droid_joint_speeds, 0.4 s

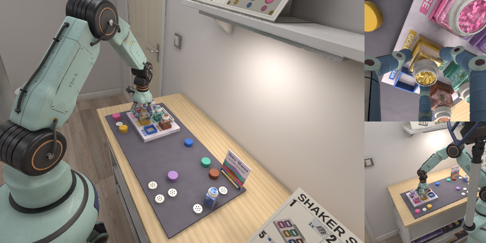R joints -35 36 100 -5 41 39, 423 297 82, 1 0 -100, 100 -2 1, 48, tips 0 -29 146, 28 15 147, -30 17 147. Torso joints 315. Base. Camera 89 -485 685, 49 64 -60, 84 -54 10

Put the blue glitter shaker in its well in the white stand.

[0.00, -0.02, 0.00, 0.00, 0.02, 0.00, 0.57, 0.000, -0.010, 0.000, 0.004, 0.003, 0.001, 0.001, 0.001, 0.000, 0.000, 0.000, 0.000, 0.000]
